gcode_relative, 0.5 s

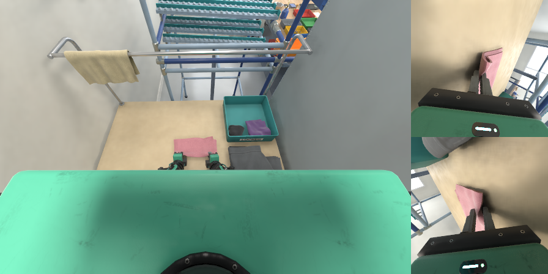R 414 -28 26, 73 19 -66, -67 -1 -74, 18. L 422 151 21, 75 1 -67, 67 1 75, 5. Base. Head 0 62. Camera 116 1 832, 47 0 -88, 0 -100 0

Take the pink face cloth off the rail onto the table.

T1 G91 G1 X-21.5 Y-2.8 Z2.3
T2 G91 G1 X-0.4 Y-0.1 Z0.0 A0.0 B0.0 C0.0 S0.0
